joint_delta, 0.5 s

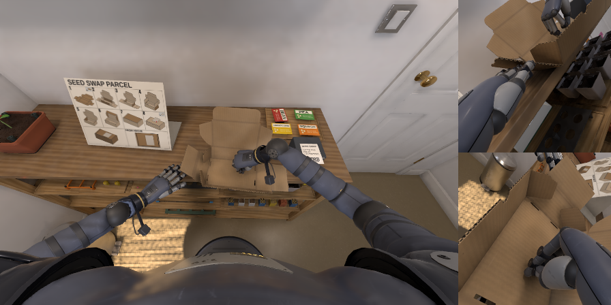R joints 28 31 -50 101 59 -61 -41, 449 -53 835, 12 0 -99, 11 99 1, 0, tips 12 53 121, 20 41 122, 2 51 124, -13 51 122, -28 53 110. L joints -21 59 -26 111 -22 5 56, 376 225 815, 38 -29 -88, -65 59 -48, 29, tips 55 -104 74, 27 -144 97, 4 -153 102, -18 -145 97, -40 -123 85. Torso joints 765. Base. Head 0 56. Camera 119 1 1465, 56 0 -83, 0 -100 0

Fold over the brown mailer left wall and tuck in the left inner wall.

R495499496487501503493500t508529481i499488493m502489496r500500500l500500500 L577563428500515514535499t500500500i501499498m500500501r500500500l500500500 B500500500
